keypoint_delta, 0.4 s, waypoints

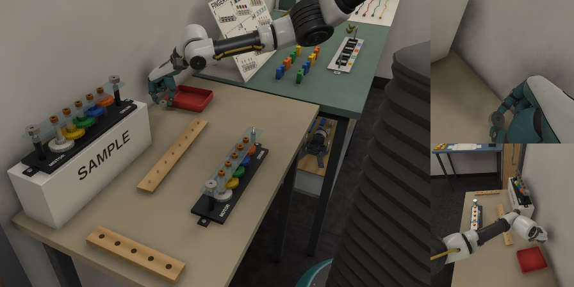R -161 564 991, 0 100 0, -98 0 22, 11, tips 15 28 124, 16 63 125, 7 45 62, -10 43 56, -22 42 51. Base. Camera 608, 0 59 81, 100 0 0

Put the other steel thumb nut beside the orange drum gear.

R531474477490500503511500498t501510498i501490497m500500500r500499500l500500500
